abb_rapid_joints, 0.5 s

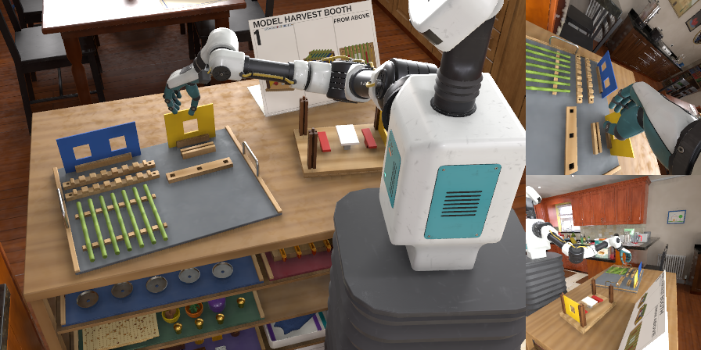R joints 11 60 92 48 -63 16, 487 -566 204, 6 -4 -100, 97 -22 6, 27, tips 15 26 124, 20 68 125, 4 67 125, -12 68 122, -28 70 109. Torso joints 455. Base. Camera 294 766 1076, -1 -77 -64, -100 2 -2
MoveAbsJ [11.1,60.3,92.4,48.4,-63.3,15.7], vmax, fine, tool0;
g_MoveTo 26.9;
Set_thumb [15.3,25.7,124.3];
Set_index [20.5,67.7,125.3];
Set_middle [3.8,67.4,125.0];
Set_ring [-12.2,67.9,121.8];
Set_little [-27.8,70.0,108.8];
Set_torso [454.6];
Set_base [0.0,0.0,0.0];

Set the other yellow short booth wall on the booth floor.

MoveAbsJ [16.3,55.2,86.6,34.2,-69.7,31.9], vmax, fine, tool0;
g_MoveTo 27.1;
Set_thumb [15.2,25.8,124.1];
Set_middle [3.7,67.7,125.0];
Set_ring [-12.2,68.1,121.9];
Set_little [-28.0,69.4,108.8];
